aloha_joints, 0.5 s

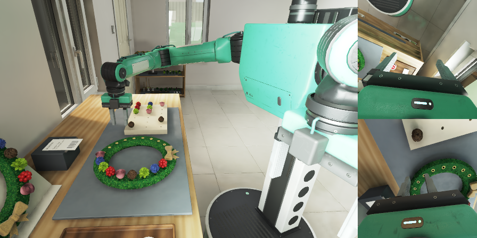R joints 77 43 -81 91 80 -90 -20, 638 -249 110, 1 0 -100, -93 37 -1, 39. L joints 85 82 -71 127 -82 101 -135, 417 402 253, 0 0 -100, 0 100 0, 110. Torso joints 606. Base. Camera 677 544 485, -32 -84 -43, -94 35 1
[1.477, 1.434, -1.237, 2.211, -1.436, 1.771, -2.353, 1.00, 1.347, 0.753, -1.416, 1.596, 1.399, -1.570, -0.357, 0.36, 0.606, 0.000, 0.000, 0.000]

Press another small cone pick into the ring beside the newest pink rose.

[1.476, 1.433, -1.238, 2.210, -1.438, 1.770, -2.353, 1.00, 1.294, 0.978, -1.413, 1.747, 1.401, -1.526, -0.360, 0.36, 0.607, 0.000, 0.000, 0.000]
